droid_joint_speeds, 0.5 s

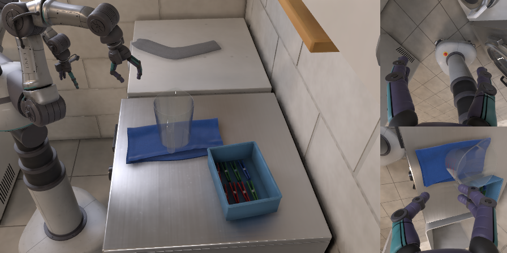R joints 169 -23 -65 106 -155 76 157, 206 -341 1095, 17 -19 -97, 71 -65 26, 36, tips 0 -24 96, 8 24 97, -8 23 97. L joints 125 36 43 126 101 55 -15, 270 140 819, 0 0 -100, 0 -100 0, 83, tips 0 50 96, 8 -49 97, -8 -49 97. Torso joints 232. Camera -281 -983 1639, 56 48 -68, 66 -75 0

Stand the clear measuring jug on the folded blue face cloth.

[-0.01, 0.00, -0.02, -0.02, 0.00, 0.03, -0.01, 0.57, 0.000, 0.000, 0.000, 0.000, 0.000, 0.000, 0.000, 0.000, 0.000, 0.00, 0.00, 0.00, 0.00, 0.00, 0.00, 0.00, 0.00, 0.000, 0.000, 0.000, 0.000, 0.000, 0.000, 0.000, 0.000, 0.000, 0.000]
